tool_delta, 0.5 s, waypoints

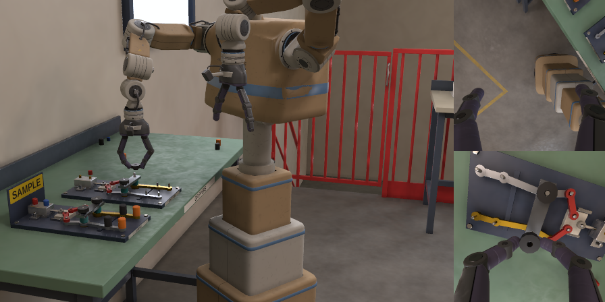R -286 520 1687, -1 100 0, -100 -1 5, 25, tips 0 -20 146, 0 21 147. L 15 320 1415, 0 100 0, -58 0 81, 126, tips 0 75 146, 0 -74 147. Base. Camera 1472, 0 27 96, 100 0 0

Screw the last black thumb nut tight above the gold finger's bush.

R499502502500500500485t500506498i500492498 L500500500500500500500 B500500500
